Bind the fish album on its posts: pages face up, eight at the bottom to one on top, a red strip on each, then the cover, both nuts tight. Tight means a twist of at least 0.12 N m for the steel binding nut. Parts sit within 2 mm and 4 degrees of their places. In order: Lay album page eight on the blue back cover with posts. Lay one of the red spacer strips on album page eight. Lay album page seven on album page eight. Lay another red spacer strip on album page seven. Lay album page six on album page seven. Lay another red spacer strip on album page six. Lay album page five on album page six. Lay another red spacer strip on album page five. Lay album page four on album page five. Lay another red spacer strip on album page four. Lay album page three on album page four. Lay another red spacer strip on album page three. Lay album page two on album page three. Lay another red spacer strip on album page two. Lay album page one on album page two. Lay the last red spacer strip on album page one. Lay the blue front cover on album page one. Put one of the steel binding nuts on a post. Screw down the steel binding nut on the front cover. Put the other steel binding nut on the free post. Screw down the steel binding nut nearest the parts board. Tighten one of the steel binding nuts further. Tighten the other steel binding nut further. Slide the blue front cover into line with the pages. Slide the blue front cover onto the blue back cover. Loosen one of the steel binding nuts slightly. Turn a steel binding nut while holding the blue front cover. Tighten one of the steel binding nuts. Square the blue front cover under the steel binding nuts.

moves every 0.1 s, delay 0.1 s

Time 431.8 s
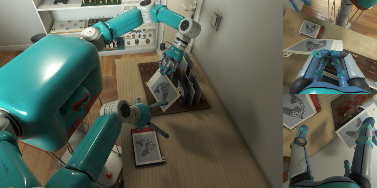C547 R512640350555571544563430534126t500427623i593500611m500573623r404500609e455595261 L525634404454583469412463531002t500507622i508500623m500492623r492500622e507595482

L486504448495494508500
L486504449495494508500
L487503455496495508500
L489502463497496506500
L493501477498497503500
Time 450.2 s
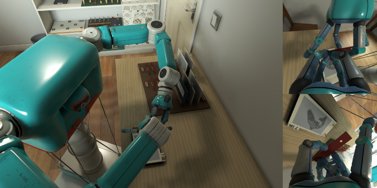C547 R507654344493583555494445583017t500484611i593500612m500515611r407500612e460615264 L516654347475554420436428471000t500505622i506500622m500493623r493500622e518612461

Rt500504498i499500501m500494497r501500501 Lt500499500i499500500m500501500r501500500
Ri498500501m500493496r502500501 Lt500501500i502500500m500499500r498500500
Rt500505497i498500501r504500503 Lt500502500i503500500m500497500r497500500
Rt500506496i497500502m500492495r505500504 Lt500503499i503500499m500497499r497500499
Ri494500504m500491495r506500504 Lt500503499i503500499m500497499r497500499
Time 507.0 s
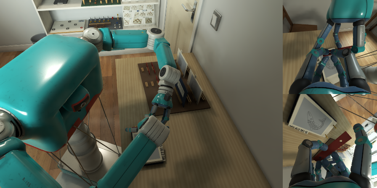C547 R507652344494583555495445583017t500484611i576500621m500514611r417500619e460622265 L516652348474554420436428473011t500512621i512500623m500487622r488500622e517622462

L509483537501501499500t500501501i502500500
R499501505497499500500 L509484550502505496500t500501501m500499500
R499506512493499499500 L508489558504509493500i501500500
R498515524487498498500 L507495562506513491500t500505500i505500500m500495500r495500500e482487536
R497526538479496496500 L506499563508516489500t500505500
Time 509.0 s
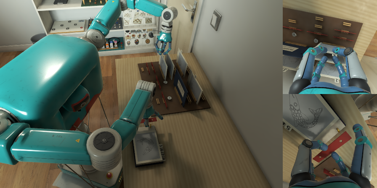C547 R506679371500600499483501599017t500484611i576500621m500514611r417500619e475618307 L530652478490599491410495544023t500518623i518500623m500482623r482500623e470591512

L503512542506512492500
L502510527504508494500
L500504511
R499498500 L499499502
hold
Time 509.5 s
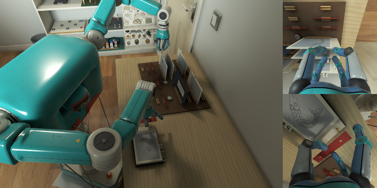C547 R506679371500600499483501599017t500484611i576500621m500514611r417500619e475618307 L531657494500600499418501557023t500518623i518500623m500482623r482500623e463585512

hold
R498500498501500500500
R497502494
R496503491501501499500
R496504491502501499500
R497503494
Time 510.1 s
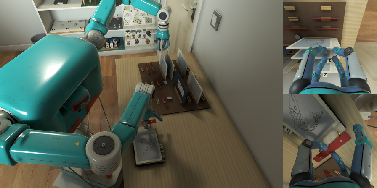C547 R505680369501600501484500599017t500484611i576500621m500514611r417500619e475619303 L531658494500600499418500557023t500518623i518500623m500482623r482500623e463585512

R498500497
R499500498
R501500498
R500500501
R499499504
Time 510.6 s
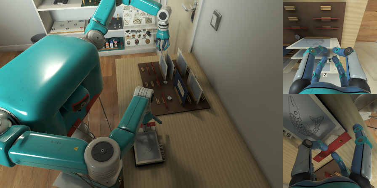C547 R504682366501600502484498599017t500484611i576500621m500514611r417500619e474621300 L531658494500600499418500557023t500518623i518500623m500482623r482500623e463585512

R498499501
R499499498e500496498
R499499500
R499498502
R499499500
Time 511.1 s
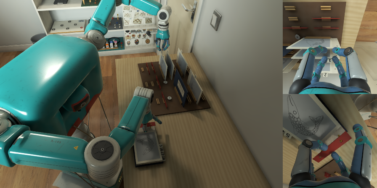C547 R504682367501600502484498599017t500484611i576500621m500514612r417500619e474620301 L531657494500600499418500557023t500518623i518500623m500482623r482500623e463585512

R499499498
hold
R500500501t500506497m500490493
hold
hold
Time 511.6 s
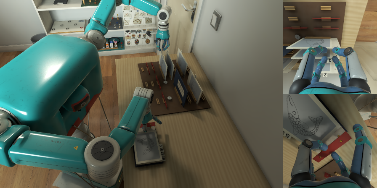C547 R504683367501600502484498599017t500484611i576500621m500514612r417500619e474620301 L531658494500600499418500557023t500518623i518500623m500482623r482500623e463585512

hold
R499501500
R500503500
R500503499
R501501499
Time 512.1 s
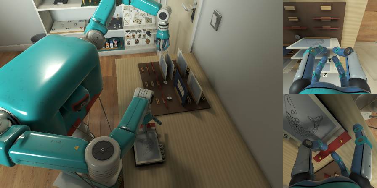C547 R504684367501600502484498599017t500484612i576500621m500514611r417500619e474621301 L531658494500600499418500557023t500518623i518500623m500482623r482500623e463585512

R500500501
R499500503
R499500501
R499499498
R499499500t500507495m500492496
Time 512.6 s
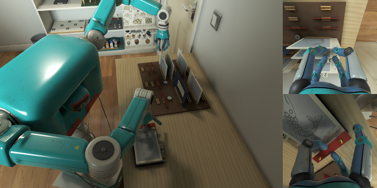C547 R504685367501600502484498599017t500483613i576500621m500513610r417500619e474621301 L531658494500600499418500557023t500518623i518500623m500482623r482500623e463585512

R499499502
R499499500
R499499498
hold
R500499501
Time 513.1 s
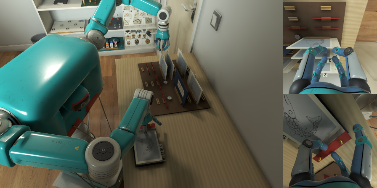C547 R504685367501600502484498599017t500484612i576500621m500514612r417500619e474622301 L531658494500600499418500557023t500518623i518500623m500482623r482500623e463585512

Rm500490493
hold
hold
R499503500t500510493i502500500m500485489r499500499 L500505500501500500500
R499507500 L500513500
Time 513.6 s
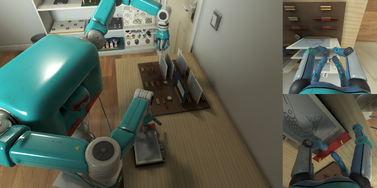C547 R504686367501600502484498599017t500484612i576500621m500514612r417500619e474622301 L531658494500600499418500557023t500518623i518500623m500482623r482500623e463585512

R500507500t500503498i500500499m500495497 L500519500
R500504500t500499500i498500500m500501500r500500501 L500519501t500496500i496500500m500504500r504500500
Rt500497500m500502500 L500513501501500500500t500495500m500505500r505500500
R499498500t500496500m500504500 L499506501t500495500i496500500r505500500
R500492500t500492500i507500497m500510500r497500498 L499501500500500500500t500495500i495500500m500505500r506500500
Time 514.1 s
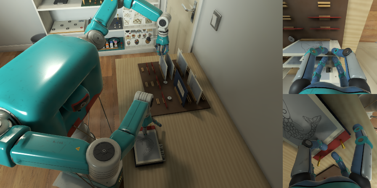C547 R504689367501600502484498599019t500482612i576500621m500515612r416500618e474624302 L531667494500600501418499557016t500514623i515500623m500485623r485500623e466588512

R500484500501501499500i510500495m500510500 Lt500495500i495500500m500505500r506500500
R500470498502503499500i513500493m500507500r490500493 Lt500495500i495500500m500505500r506500500
R500458495504507499500t500499500i511500493m500503500r494500495 L499496500t500499500i495500500m500505500r502500500
R501458491510516499500t500493500i509500494m500509501 L499489500t500499499i498500499m500502499r503500498
R502464486515525498500t500490505i507500494m500517509r497500497 L498480500t500489494i486500492m500515491r516500490
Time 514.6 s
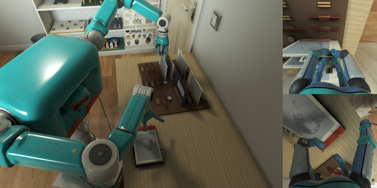C547 R504675366503600507492493599036t500475612i590500614m500524612r411500614e474618298 L531667494499600501418499557008t500511624i511500624m500489624r489500625e466588512

R502466483518530497500t500480511i505500496m500520510r495500496e487494456 L497464499t500480487i474500481m500527480r528500480
R502465482520532497500t500475510m500527509r495500496 L496450499t500475482i467500472m500533471r534500471
R502465482520532497500t500474506m500524504r496500497 L496443499i469500473m500532472r533500472
R502466482520532497500t500473501m500527501r497500497 L496444496500500501500t500477483m500531473r532500473
R502467483521533497500t500480500r497500497 L495456486499499503500
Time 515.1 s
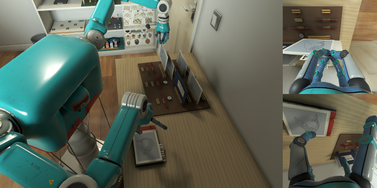C547 R506656357522591535545458579101t500443624i596500609m500558624r409500613e467616275 L530644494500600501418499557002t500508622i508500622m500492622r492500622e460582512

R503468484520533497500t500489499r497500497 L495470474498497505500t500478483
R505471486520532498500t500496500r497500498 L495485460496496507500
R508476489519529498500 L495496451496495508500
R509486494514522498500r497500497 L495500447496494509500
R509495500509515498500r496500496 L495501446495494510500
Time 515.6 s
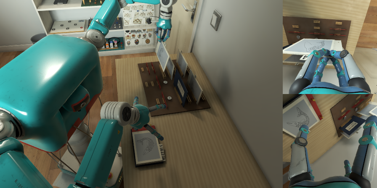C547 R510641349551574545573436523126t500427623i596500609m500572623r407500612e457618261 L527633474489599495414493551002t500507622i508500622m500492622r492500622e468588511

R506499502504508499500 L495501447495494510500e537521487
L495501446496493509500
R499499500500500500500 L494500445496494509500
L494502446495494510500
L495502447495494510500
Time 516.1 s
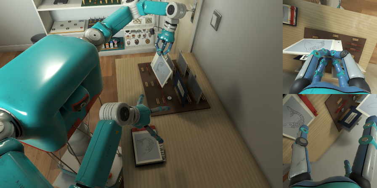C547 R512641349556571544574434511126t500427624i596500609m500572623r404500608e457620261 L524635443472595485411480542002t500507622i508500622m500492622r492500622e489600503

L494501447495494509500
L494500446495493509500
L495500446496493509500
L495501446496494509500
L494501447495494509500
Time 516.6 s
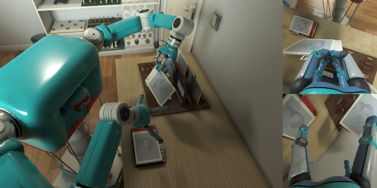C547 R512641349556571544574434512126t500427624i596500609m500572623r404500608e457620261 L522636413458587474411467533002t500507622i508500622m500492622r492500622e505609488

L494501447495494509500e517509469
R499498501 L495501447495494509500
L495501446495494509500
L494501449496494508500
L495500458496495507500
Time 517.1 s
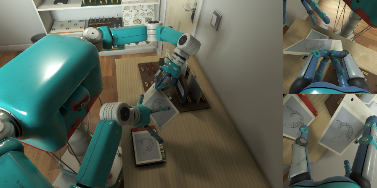C547 R512641350556571544574434512126t500427624i596500609m500572623r404500608e457620261 L519638382447575461415454527002t500507622i508500622m500492622r492500622e515615468

L496499470497496505500
L498500485
L499499496499499500500
hold
hold
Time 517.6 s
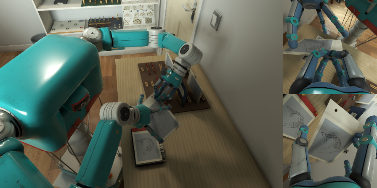C547 R512641350556571544574434512126t500427624i596500609m500572623r404500608e457620261 L518638371445571456417450524002t500507622i508500622m500492622r492500622e518618458

hold
hold
R504501501500500501500
R509505503499500503500
R511508505499500503500
R510510507t500505499m500495500
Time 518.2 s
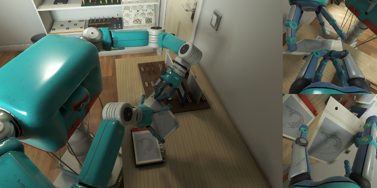C547 R514643350554572543576436512126t500427624i596500609m500572623r404500608e458620262 L518638371445571456417450524002t500507622i508500622m500492622r492500622e518618459

R506508505m500494500
R502504503m500495500
R500500501500500500500t500504500m500495500
Rt500504500m500495500 Lt500479484i469500472m500532472r531500474
R500498500t500504500m500498500
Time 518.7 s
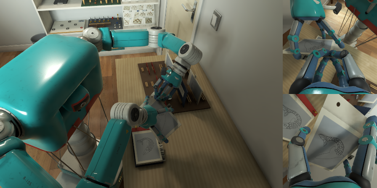C547 R518646352553573543577437512120t500433623i596500609m500566623r404500608e460622265 L518638371445571456417450524002t500507622i508500622m500492622r492500622e518618459

Rt500503500m500501500
Rt500502501i499500501m500494501r501500501
Rt500503502i497500503m500490502r503500503
Ri496500504r504500503
Rt500505501r505500504
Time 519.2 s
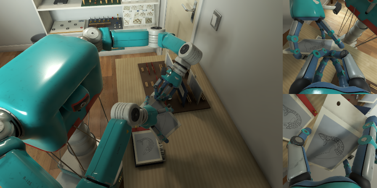C547 R518646352553573543577437512116t500435623i595500610m500564623r405500609e460622265 L518638371445571456417450524002t500507622i508500622m500492622r492500622e518618459

Ri497500503m500493501r505500504
Rr504500503
Rr504500503
Ri499500501r505500503
Lt500483489i475500480m500526480r525500482
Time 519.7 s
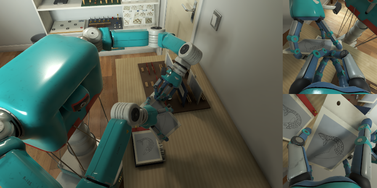C547 R518646352553573543577437512115t500435623i590500614m500563623r411500614e460622265 L518638371445571456417450524002t500507622i508500622m500492622r492500622e518618459

Lt500494497i490500495m500510495r509500495
Lt500501500i501500500m500499500r499500500
Lt500502500i502500500m500498500r498500500
Lt500503500i503500500m500497500r497500500
Lt500504499i504500499m500496499r496500499
Lt500508500i509500500m500492500r491500500
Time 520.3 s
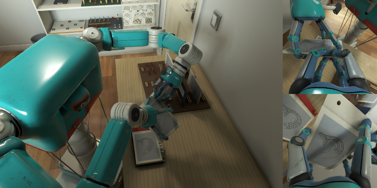C547 R518646352553573543577437512115t500435623i590500614m500563623r414500616e460622265 L518638371445571456417450524009t500511623i511500623m500489623r489500623e518618459

Lt500508500i509500500m500491500
Lt500505501i506500501m500494501r494500501
Li502500501
L500498501
L503493503
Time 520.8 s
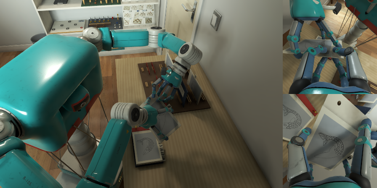C547 R518646352553573543577437512115t500435623i590500614m500563623r415500616e460622265 L518638371445571456417450524025t500519623i519500623m500481623r481500623e518618459

L508487508m500501500
L514481520501501499500
R498499500 L516477534503503497500
R495503498498501504500 L510486547507507493500
R490510493495503508500 L501500555510510491500t500499500i499500500m500501500r501500500e491485529
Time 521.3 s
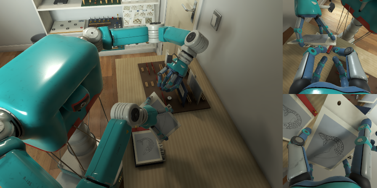C547 R517647352553573543577438512115t500435623i590500614m500563623r415500616e460622265 L524630383446574460416452525024t500519623i519500623m500481623r481500623e517613462

R483519488490505514500e503491502 L493510558511511490500t500495498i493500497m500507497r507500497
R476527483486508521500e505489505 L488515558512511489500t500498500i498500500m500502500r502500500
R473531480484509524500e504494504 L487518558512511489500t500495498i492500497m500508497r507500497e480488538
R473534479484509525500e506499509 L487519557512511490500t500501501i502500501m500498501r498500501e477486537
R475536480485509524500 L487519557512512490500i502500501r498500501e475490536
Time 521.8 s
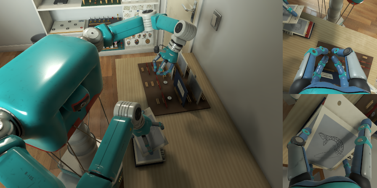C547 R506661343527594519595471511115t500435623i590500614m500563623r415500616e462619267 L520638415457590489413463534015t500515622i514500622m500487622r486500621e509607481

R477536483487507521500 L487519558512512489500r497500502e472492535
R484529489491505514500 L487518557512511489500e468490535
R491520494495503507500 L486518557512511489500
R496509498 L487522558513511489500
R499502500 L489528559512511490500
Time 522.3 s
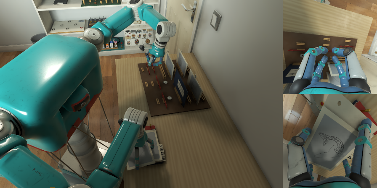C547 R497678335500600500600500504115t500435623i590500614m500563623r415500616e464623271 L514650448477596517415472545020t500517623i517500623m500483623r483500623e492600501

L492539556510510491500
R499498500499500500500 L495546550508508493500
L499545535505504496500
R500498500500500500500 L502538521502502498500
L502524511
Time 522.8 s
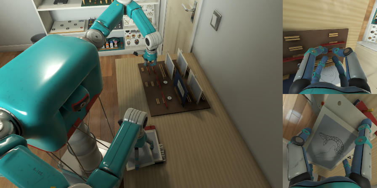C547 R496678335500600500600500504115t500435623i590500614m500563623r415500616e464623272 L511673474493594534419475553020t500517623i517500623m500483623r483500623e475596511

L501511505500500499500
L500503501
hold
hold
hold
R502498503
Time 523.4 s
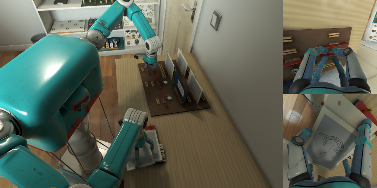C547 R497678335500600500600500504115t500435623i590500614m500563623r415500616e464623272 L512678476494594534419475553020t500517623i517500623m500483623r483500623e476598511

R505499506500501500500
R510500510500503500500
R514500514499504500500
R516500516499505500500
R516500516499505499500
